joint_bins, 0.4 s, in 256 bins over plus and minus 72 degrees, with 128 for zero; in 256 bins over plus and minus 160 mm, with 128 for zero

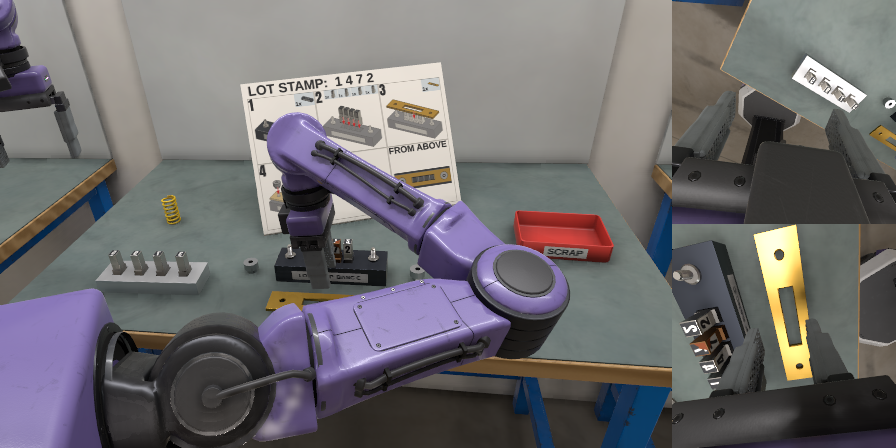R joints 147 94 47 126 -34 -139 19, 367 -400 64, -4 -9 -99, -92 39 0, 43. L joints 138 -14 33 41 29 -120 72, 556 -6 249, 0 0 -100, 0 -100 0, 94. Torso joints 632. Camera -242 -290 519, 84 -19 -52, -25 -97 -5

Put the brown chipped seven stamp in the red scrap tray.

125 98 124 113 136 120 135 98 128 128 128 128 128 128 128 255 128
